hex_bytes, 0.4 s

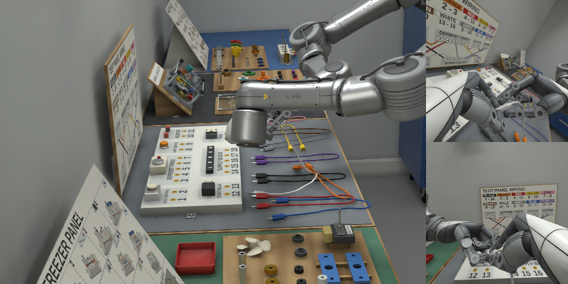R 99 573 1662, -48 67 -56, -88 -36 31, 0, tips 17 38 134, 18 61 136, 6 47 80, -11 43 71. L 89 589 1648, 56 51 65, 76 0 -65, 0, tips 18 -40 123, 19 -61 123, 7 -49 67, -11 -47 60. Base. Camera 734, -2 34 94, 100 5 0

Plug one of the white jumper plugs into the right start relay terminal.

800800800800800800FFF8218D076E8317267618048017D58008017E1800800800800800800FFF8068057FA7F67F881280080080E80080D80E800800800
